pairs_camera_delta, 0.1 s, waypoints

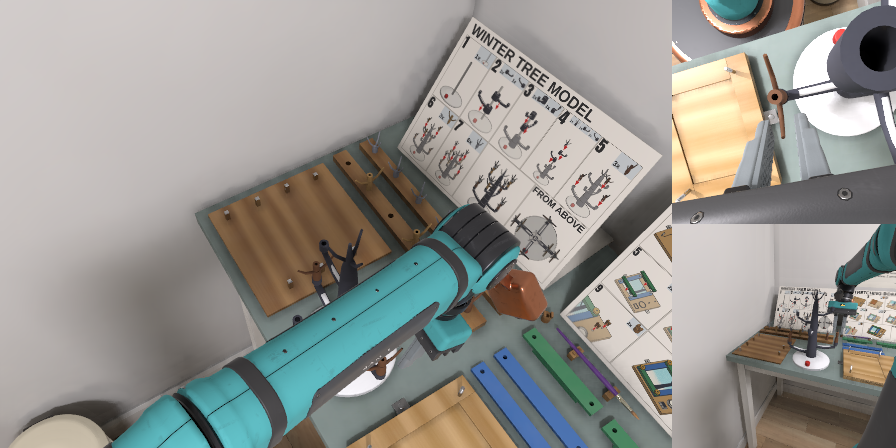R 92 180 836, -30 68 67, -47 -72 51, 20. Base. Camera 925, 0 -58 -81

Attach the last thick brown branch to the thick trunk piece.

position x=+12 y=-16 z=+4 rotation rx=+0.3 ry=-0.4 rz=-0.4
